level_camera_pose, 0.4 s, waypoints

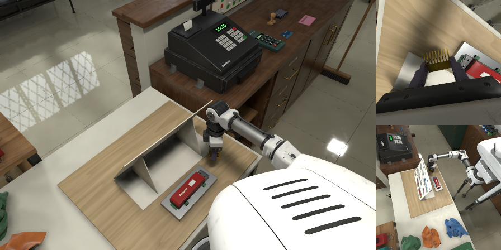R 100 905 647, -1 100 -4, 1 -4 -100, 52. Base. Camera 1004, 0 75 66, 100 0 0
R525726412499600496501496400052 B500500500

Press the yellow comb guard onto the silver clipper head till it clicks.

R518726400502599490553490415042
